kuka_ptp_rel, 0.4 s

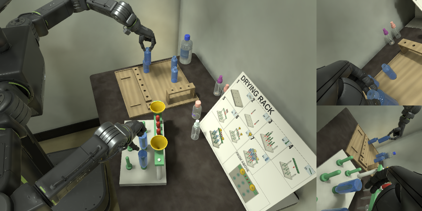R joints 103 92 -103 127 103 -47 -49, 424 -287 172, 36 -5 -93, 29 95 6, 46, tips 13 10 105, 20 69 106, 5 68 105, -9 34 55, -18 33 49. L joints 91 52 -86 109 64 -71 59, 563 182 193, -1 -6 -100, -100 5 0, 12, tips 13 -25 105, 20 -50 106, 5 -50 105, -8 -35 50, -18 -34 45. Torso joints 635. Base. Camera 383 -762 875, 15 65 -75, 97 -24 -1

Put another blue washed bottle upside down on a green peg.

R: PTP_REL {A1 -1.06, A2 -5.37, A3 0.87, A4 1.72, A5 -3.53, A6 4.89, A7 22.76}
R: GRIP(46.4)
L: PTP_REL {A1 -3.97, A2 3.67, A3 3.93, A4 -0.84, A5 7.53, A6 8.16, A7 0.65}
L: GRIP(0.0)
SET_torso({t1 3.4})
